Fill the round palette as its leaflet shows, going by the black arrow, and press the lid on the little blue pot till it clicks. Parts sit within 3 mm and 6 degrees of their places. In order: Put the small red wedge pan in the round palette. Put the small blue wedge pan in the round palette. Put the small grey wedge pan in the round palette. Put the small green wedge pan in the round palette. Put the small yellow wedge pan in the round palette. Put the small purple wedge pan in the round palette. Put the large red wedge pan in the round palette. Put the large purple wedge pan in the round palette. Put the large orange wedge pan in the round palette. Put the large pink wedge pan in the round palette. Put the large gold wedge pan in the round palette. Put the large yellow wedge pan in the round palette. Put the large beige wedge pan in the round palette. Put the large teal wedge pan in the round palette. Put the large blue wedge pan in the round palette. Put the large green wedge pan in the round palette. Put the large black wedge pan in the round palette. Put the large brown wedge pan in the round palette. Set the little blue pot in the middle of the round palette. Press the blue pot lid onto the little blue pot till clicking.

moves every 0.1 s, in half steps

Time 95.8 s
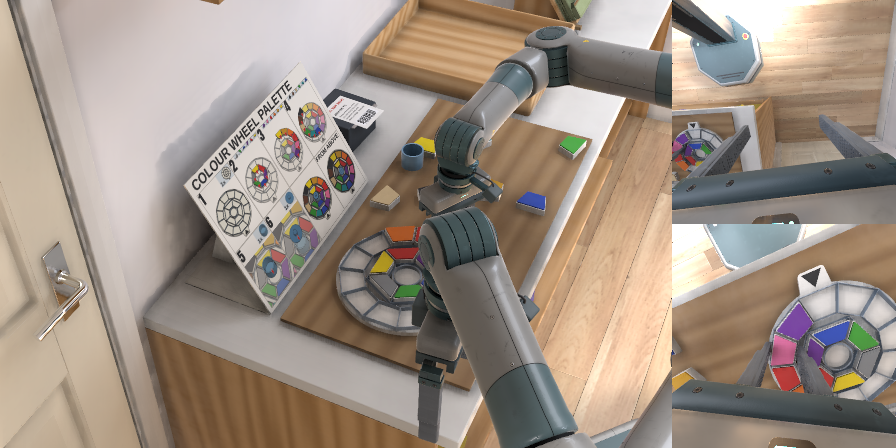C543 R546815562500600500416500445048e599749629 L528743425500600500462500407128e561711356

R503478500
R506464500
R504458501
R509462511500506500500
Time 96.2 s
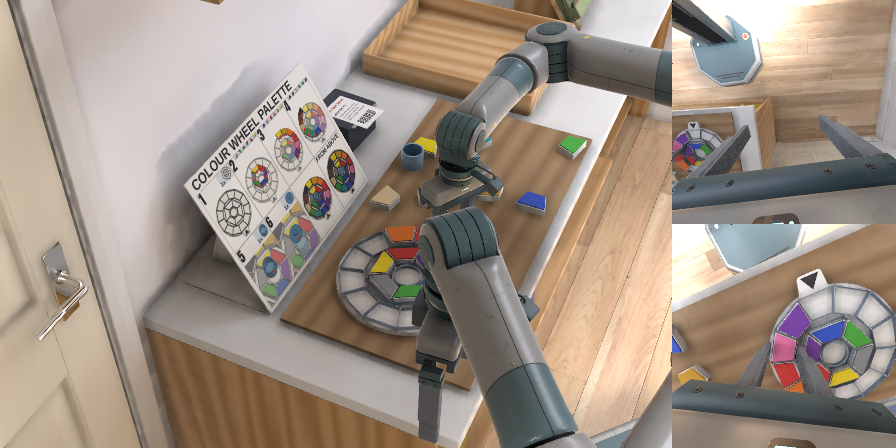C543 R546811562500600500416500445048e599747629 L528743425500600500462500407128e561711356

R517472530500516500500
R534482560500536500509
R555490596500558500500
R575494628500580500500e615492586
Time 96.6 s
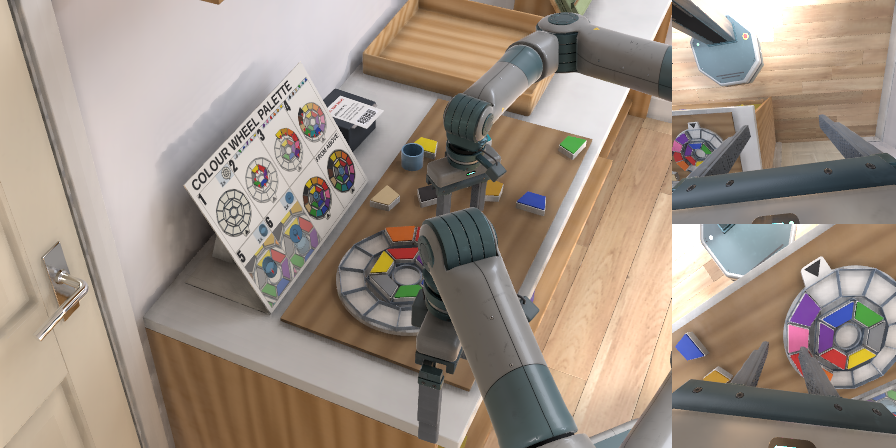C543 R552808572500600500407500464057e605745635 L528743425500600500462500407128e561711356

R587496651500594500500e642488596
R589500656500598500500
R584506649498594499500
R572514626498580499500
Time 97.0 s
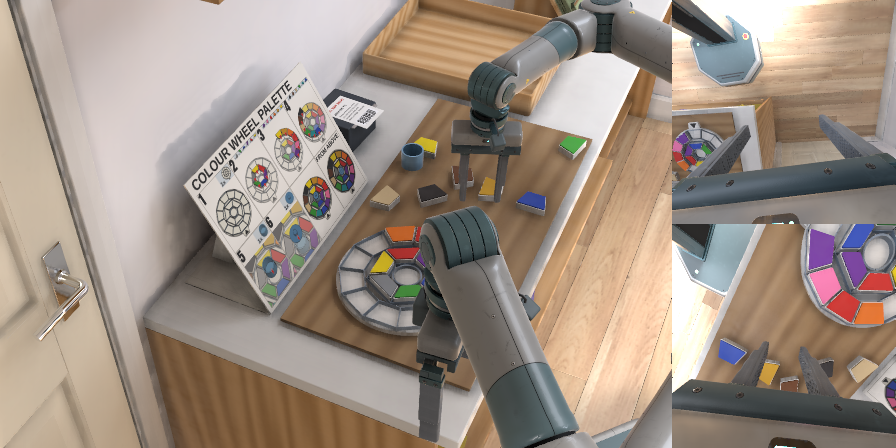C543 R565808595500600500401500514057e627743649 L528743425500600500462500407128e562711356

R554522595500560500500
R535524561500538500500
R520522532
R510516516
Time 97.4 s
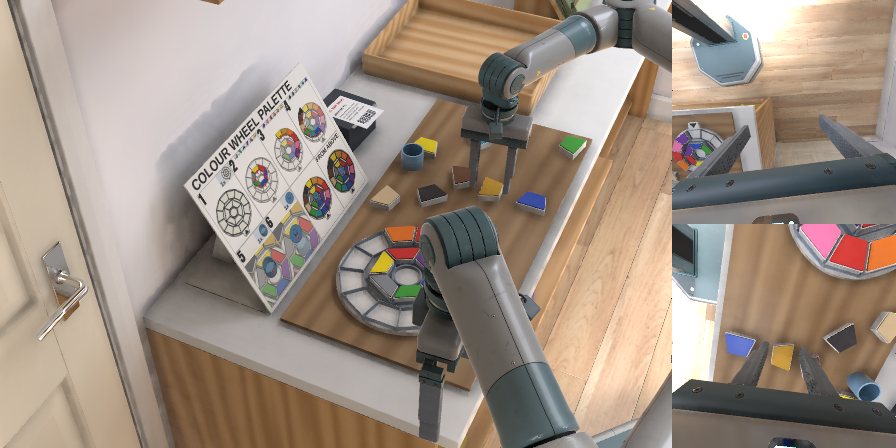C543 R570812605500600499406500535057e640744653 L528743425500600500462500407128e561711356

hold
hold
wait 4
R501498498
R500500497
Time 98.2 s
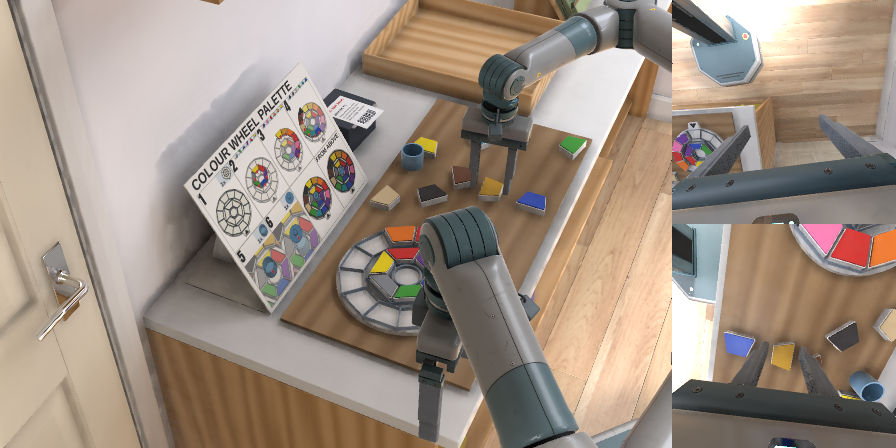C543 R570813605500600500406500535057e641744653 L528743425500600500462500407128e561711356

hold
hold
hold
R501510498
R501522498500502500500
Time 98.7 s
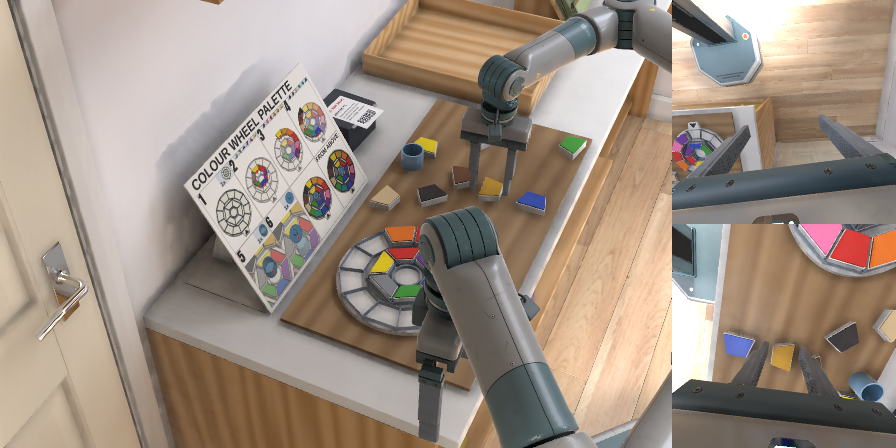C543 R570813605500600500406500535057e640745653 L528743425500600500462500407128e561711356

R501530498
R501528498
R501518498
R501510498502500501475
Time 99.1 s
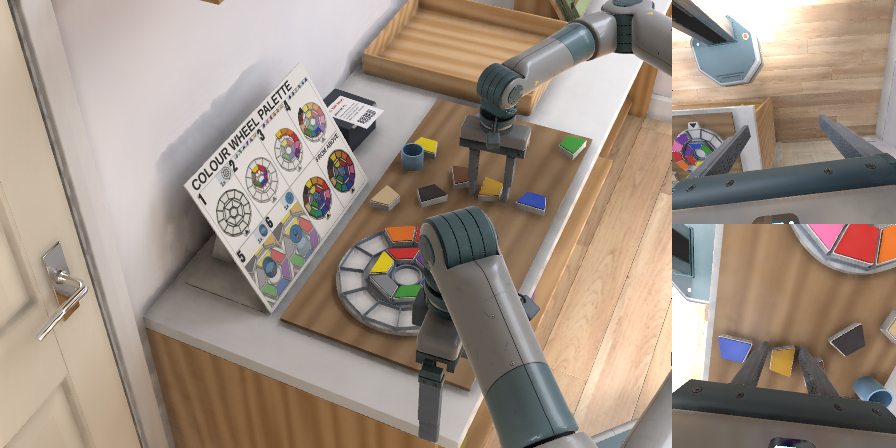C543 R570817605500600500407500536057e640747653 L528743425500600500462500407128e561711356

hold
hold
hold
R503498500
R503486500
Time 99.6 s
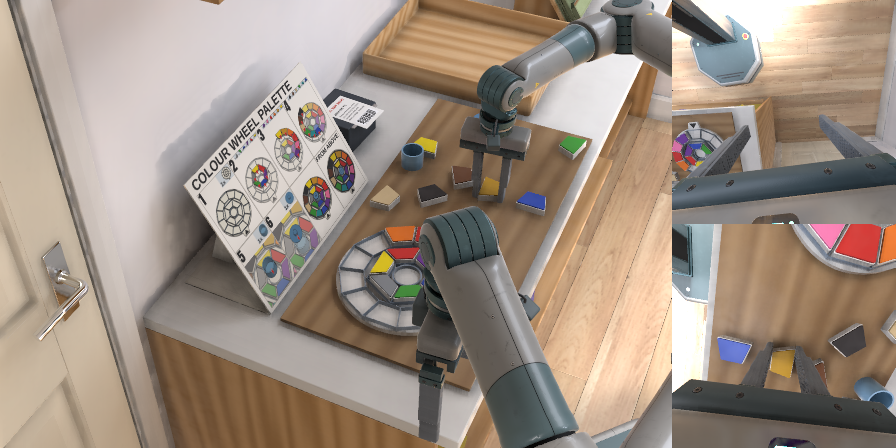C543 R570818605500600500407500536041e640747653 L528743425500600500462500407128e561711356

R498472499
R490454494500504500500
R474444484500508500500
R443444462500516500500
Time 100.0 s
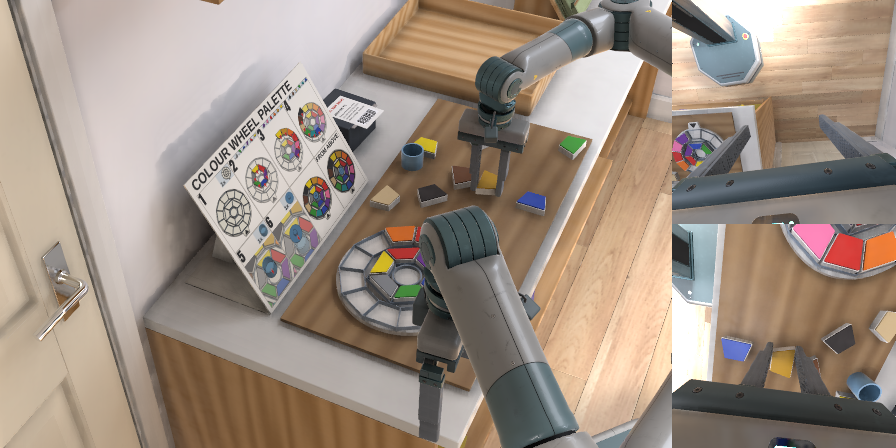C543 R567811603499600500408499538041e638745653 L528743425500600500462500407128e561711356

R410454443500524500500
R376468424500534500500e358494436
R352480412500540500500
R341492406500544500500
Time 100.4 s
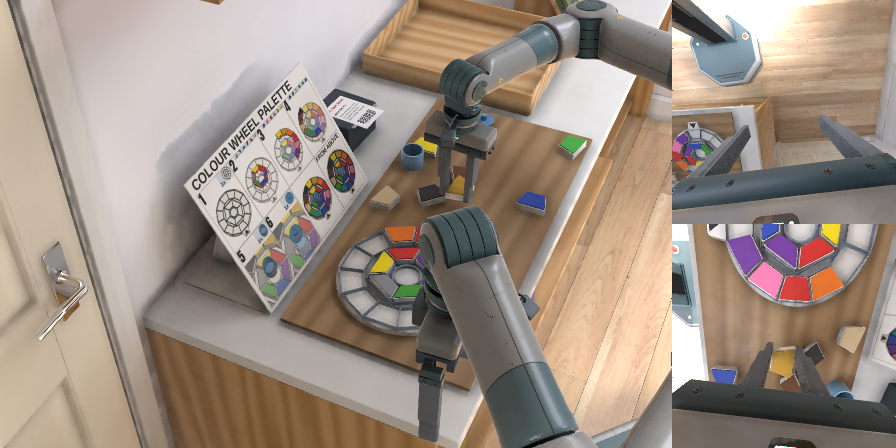C543 R548807592501600500416501554041e619744645 L528743425500600500462500407128e561711356

R338498401500546503500
R338500398500546503500
R339500399502546504500
R351498406502542504500
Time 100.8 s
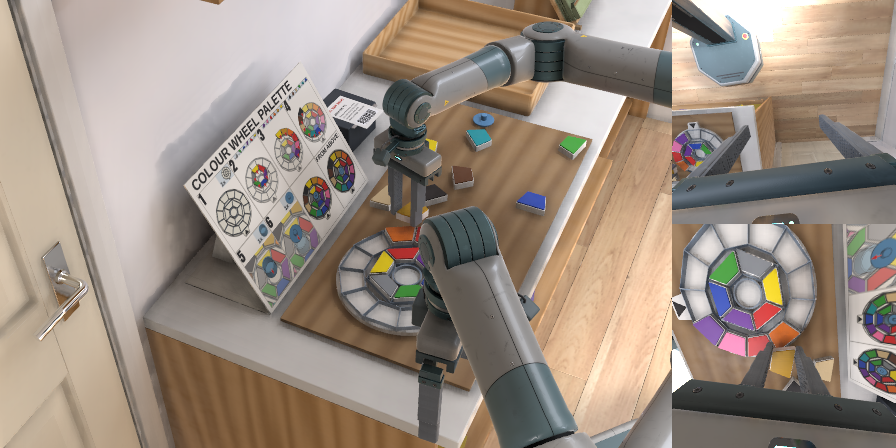C543 R523807576501600500432501573041e595745626 L528743425500600500462500407128e561711356

R369496419502538504500
R402498439500528503500
R434502460500520503500
R466512479
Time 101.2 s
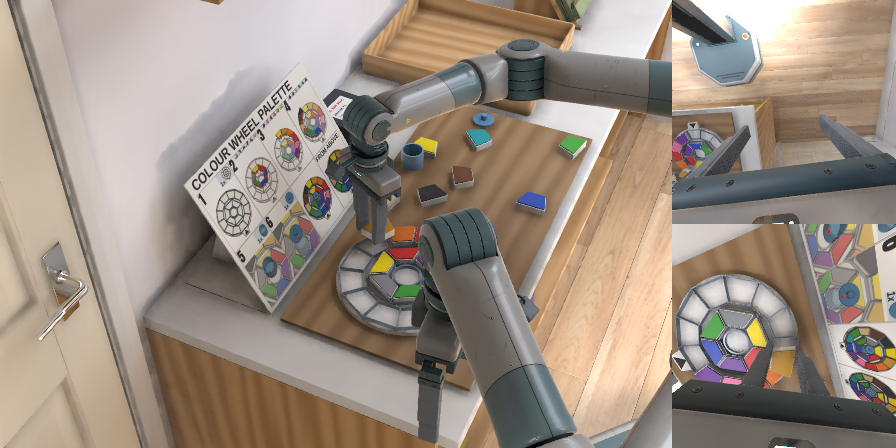C543 R508807567501600500443501582041e582743610 L528743425500600500462500407128e561711356

R485520493
R497522497
R502518501
hold
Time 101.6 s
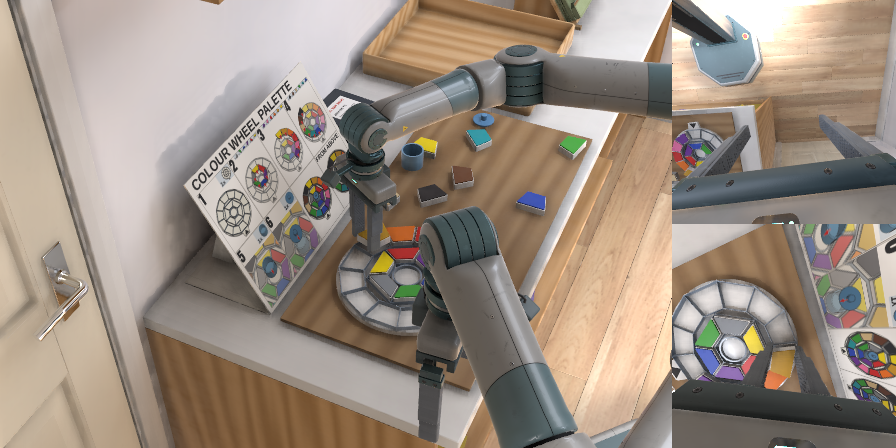C543 R506810566500600500445500583041e581745607 L528743425500600500462500407128e561711356

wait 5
R503498503
hold
hold
R503504503
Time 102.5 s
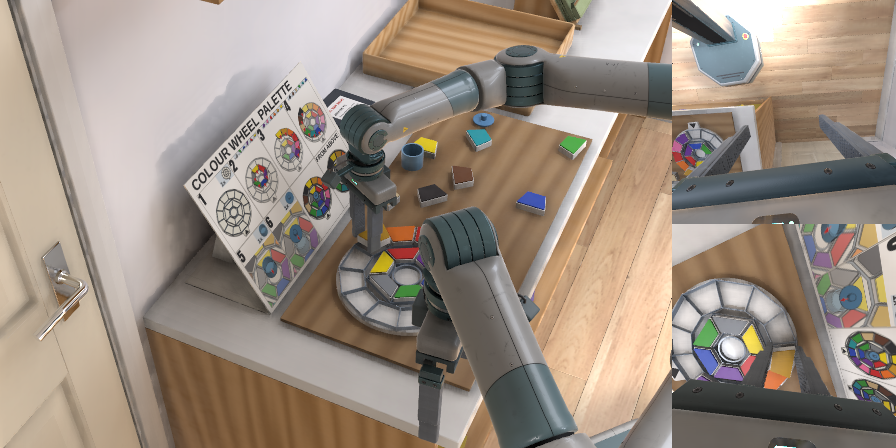C543 R506811566500600500445500583041e581745608 L528743425500600500462500407128e561711356

R502512501
R500522503
R502526501
R502520501
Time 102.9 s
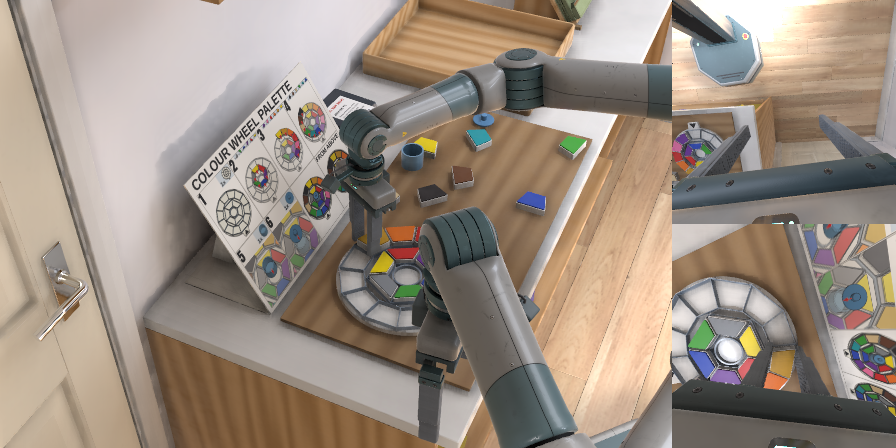C543 R506814566500600500445500583041e581747607 L528743425500600500462500407128e561711356

hold
hold
hold
R503502503500500500514
R502500504500500500505
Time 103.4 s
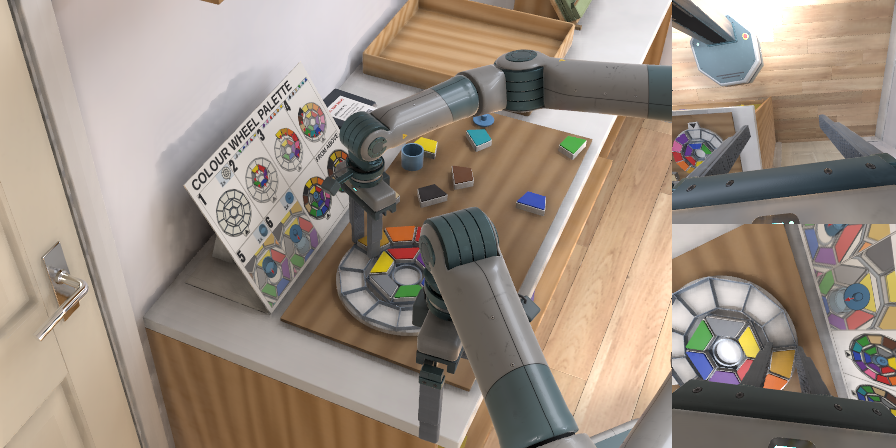C543 R506815566500600500445500583042e581748607 L528743425500600500462500407128e561711356

R502486504
R502468501
R502450501
R505442504
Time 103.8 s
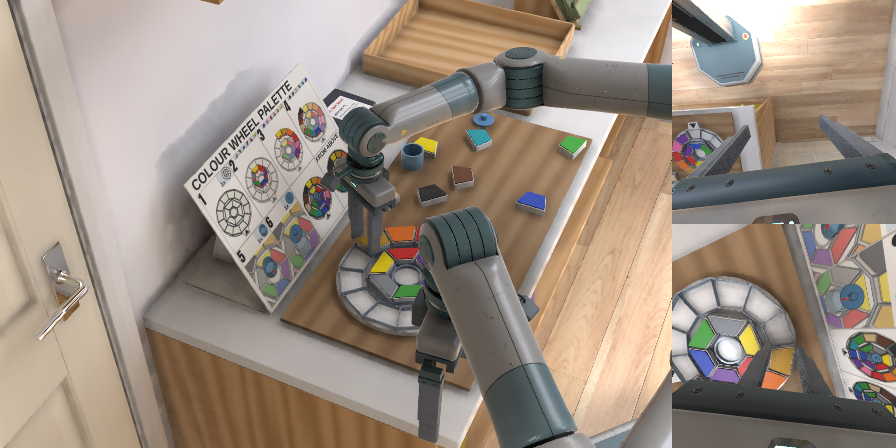C543 R505812567500600500445500583046e581746607 L528743425500600500462500407128e561711356

R512446520500506500500
R522456539500514500504
R540472573500528500500
R557482603500540500500
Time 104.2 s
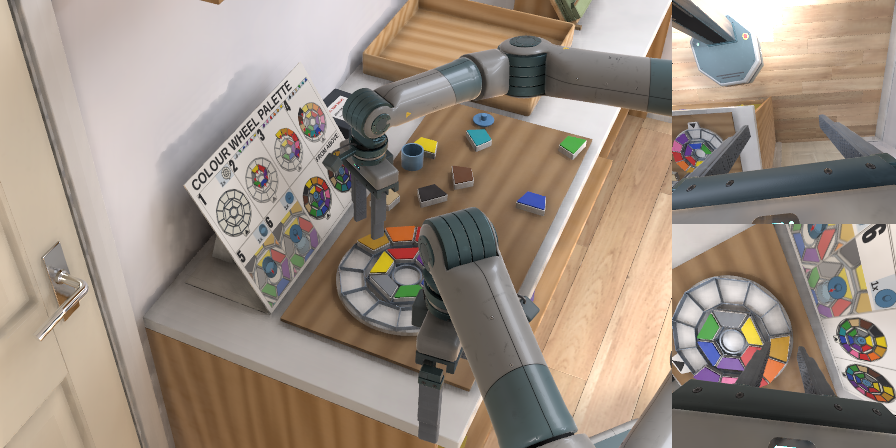C543 R508805572500600500450500587050e583742612 L528743425500600500462500407128e561711356

R571490630500550500500
R578494647500558500500
R583496656500560500500
R585496660500562500500
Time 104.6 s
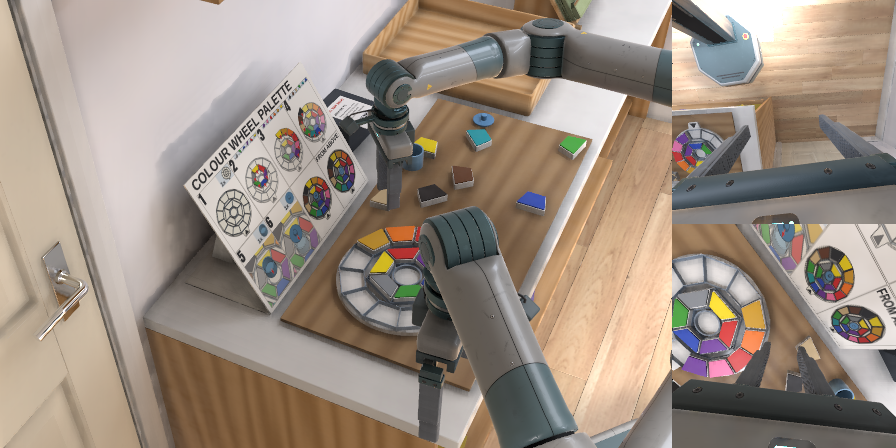C543 R519804593499600500477500597050e597743628 L528743425500600500462500407128e561711356

R586498661498562499500
R585500660498564499500
R584500662498564499500
R582500660500562500500
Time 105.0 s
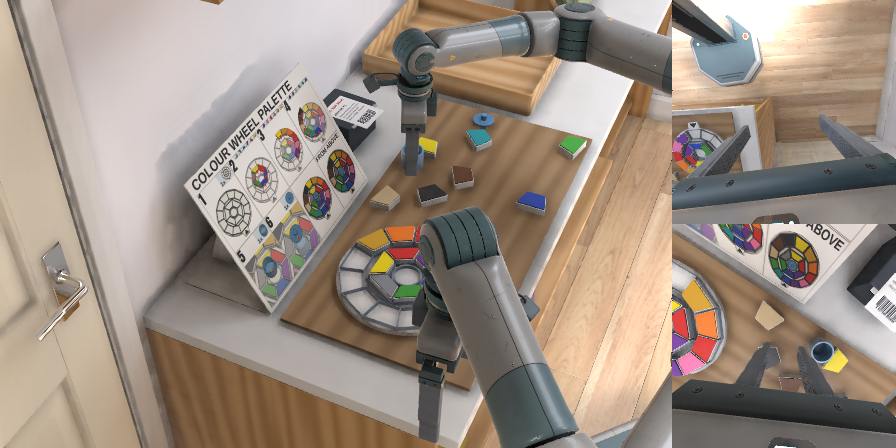C543 R532804618500600499511501599050e614743642 L528743425500600500462500407128e562711356

R576502652501558498500
R570506637501552498500
R553514605501540498500
R537520571500528500500
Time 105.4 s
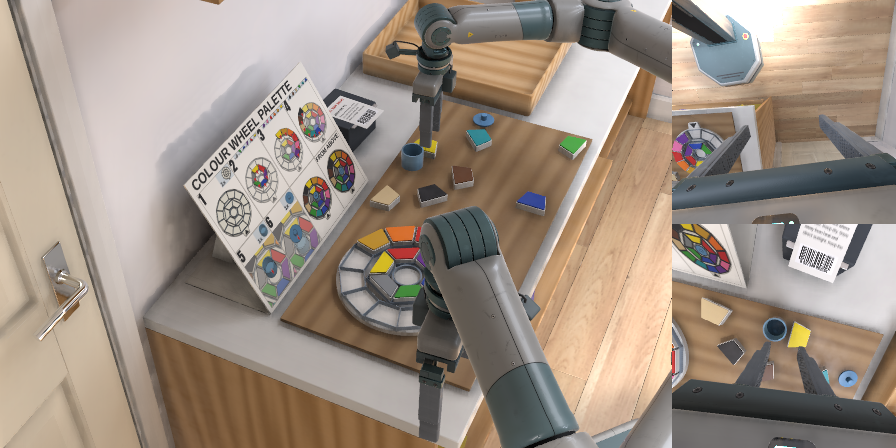C543 R542804638500600500537501593050e627742649 L528743425500600500462500407128e562711356

R522522539
R511518517
hold
hold
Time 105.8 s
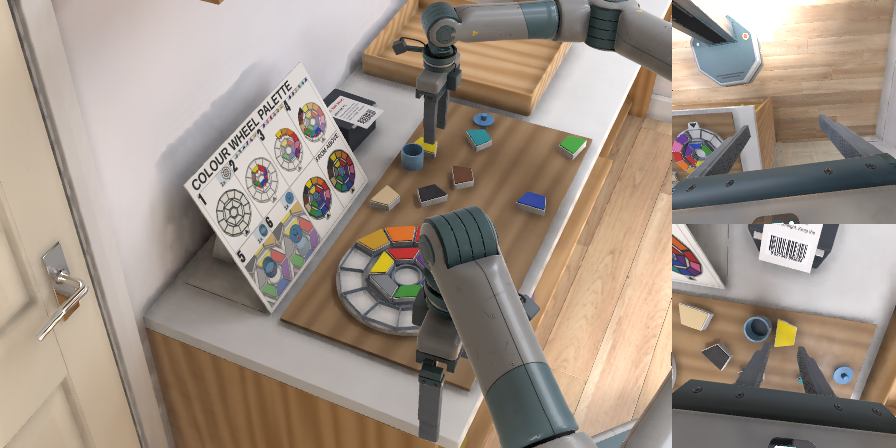C543 R545808645500600499545501589050e630744650 L528743425500600500462500407128e561711356

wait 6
R501498498
hold
hold
R503510500
R504520501
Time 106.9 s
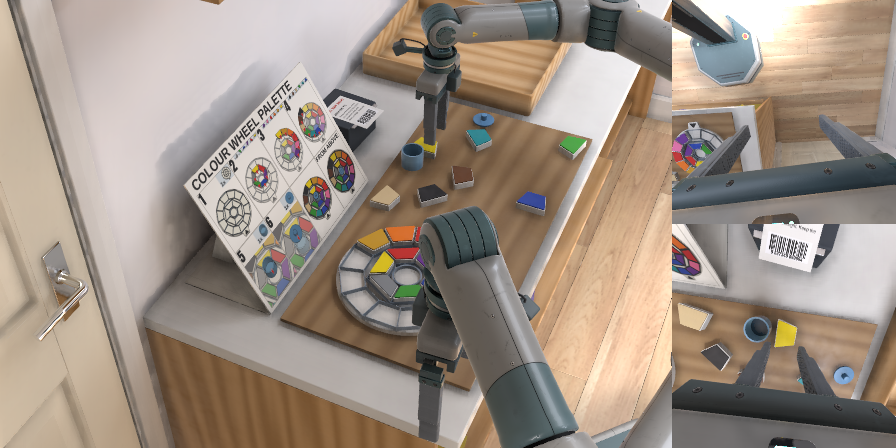C543 R545808645500600500545500589050e630744650 L528743425500600500462500407128e561711356

R504534501
R502540501
R500542500
R502538501
